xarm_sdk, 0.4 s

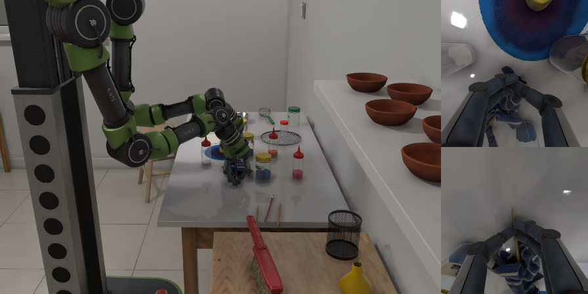R 452 120 16, 0 0 -100, -100 -3 0, 0, tips 0 -7 145, 12 7 146, -12 8 146. L 430 296 40, 0 0 -100, 89 46 0, 0, tips 0 2 141, 12 -3 143, -12 -7 145. Base. Camera 507 -1347 728, -7 93 -37, 100 7 -1
right.set_servo_cartesian([452.5, 119.6, 16.5, 179.7, -0.1, -88.4])
right.set_gripper_position(0)
right.move_thumb(0.0, -7.0, 144.9)
right.move_index(11.5, 6.8, 146.5)
right.move_middle(-11.5, 8.4, 146.2)
left.set_servo_cartesian([430.0, 295.6, 40.1, 179.9, -0.2, 117.6])
left.set_gripper_position(0)
left.move_thumb(0.0, 2.0, 141.0)
left.move_index(11.5, -2.6, 143.2)
left.move_middle(-11.5, -6.8, 145.1)
base.move(0.0, 0.0, 0.0)

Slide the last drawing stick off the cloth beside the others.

right.set_servo_cartesian([452.2, 119.2, 12.2, 179.6, -0.2, -88.4])
right.move_thumb(0.0, -2.9, 143.4)
right.move_index(11.5, 3.2, 145.4)
right.move_middle(-11.5, 4.4, 144.6)
left.set_servo_cartesian([430.2, 295.7, 40.0, 180.0, -0.2, 117.6])
left.move_thumb(0.0, -10.0, 134.6)
left.move_index(11.5, 6.6, 138.7)
left.move_middle(-11.5, 7.7, 138.0)
base.move(0.1, -0.1, 0.0)
